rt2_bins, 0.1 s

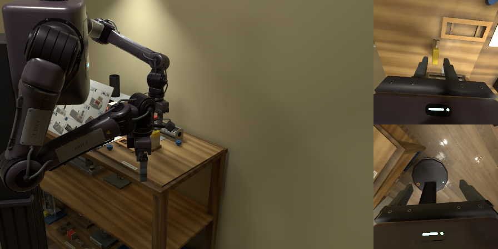R 289 -107 187, 0 0 -100, 0 -100 0, 110. L 393 331 128, 0 0 -100, -62 79 0, 36. Base. Camera 193 -1067 776, 22 89 -41, 98 -21 6

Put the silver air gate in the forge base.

0 128 128 128 128 128 128 0 128 128 128 128 128 128 172 128 128 128
